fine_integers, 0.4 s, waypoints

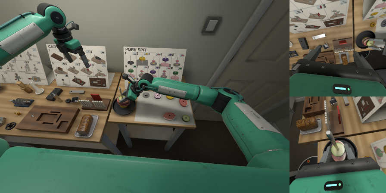R 523 179 93, -1 71 -71, 100 1 0, 45. L 600 403 283, 0 0 -100, -33 -94 0, 110. Base. Head 5 52. Camera 131 8 623, 62 5 -79, 8 -100 0
52339,17900,9310,-17501,-17675,-7270,4488,59964,40317,28286,30956,-5278,-57,11000,0,0,0,788,9013

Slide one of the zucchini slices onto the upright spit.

52347,17892,9115,-17511,-17678,-7248,6139,60014,40349,28232,30953,-5278,-68,11000,4,-13,4,785,9009
